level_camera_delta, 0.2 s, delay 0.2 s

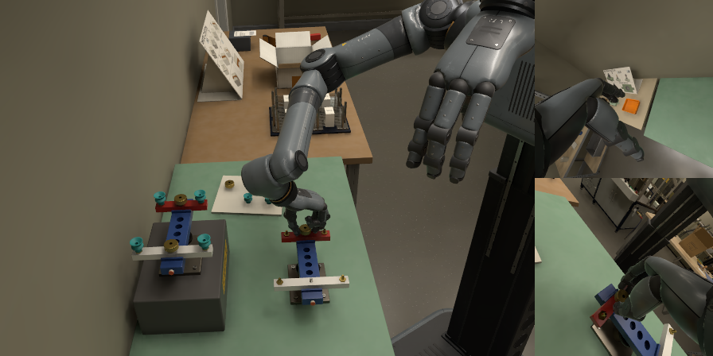R 58 763 870, 1 100 0, 92 -1 39, 25, tips 17 25 124, 25 66 124, 6 66 124, -13 40 67. L 192 286 471, 0 100 0, 65 0 76, 96, tips 17 13 122, 29 -106 123, 6 -107 125, -18 -107 121. Base. Camera 875, -2 58 82, 100 4 0

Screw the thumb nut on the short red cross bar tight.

R501500501500587500479t504532489i499485495m500487494r500500495 L500500500 B500500500
